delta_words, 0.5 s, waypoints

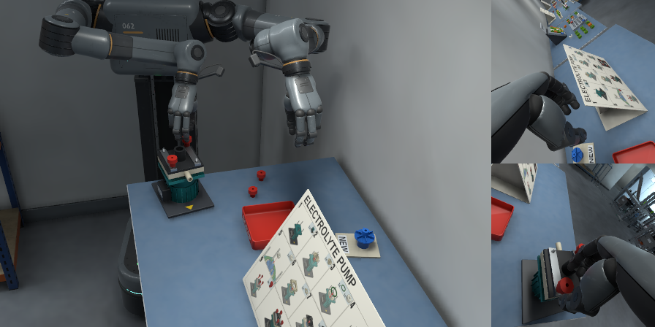R -150 869 1382, 0 100 1, -24 1 -97, 41, tips 17 18 124, 26 76 125, 6 75 124, -13 40 67. L 132 700 1106, 1 100 1, -35 -1 94, 33, tips 16 -22 124, 26 -72 125, 6 -72 125, -13 -41 67. Base. Camera 1066, 1 58 82, 100 -2 0

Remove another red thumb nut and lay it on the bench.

R right 2 down 17 tipaway 0 close 17t500508500i500490500m500491500r500500499 L down 1 cw 1 open 1t500500500i500500500m500500500r500501500 B500500500
